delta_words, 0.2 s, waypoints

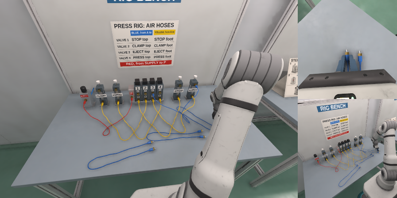R 443 612 450, 33 91 -25, -61 0 -80, 12. Base. Head -6 40. Camera 1431, 0 64 77, 100 0 0

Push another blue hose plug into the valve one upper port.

R up 34 near 2 ccw 6 close 12 B500500500 E500500
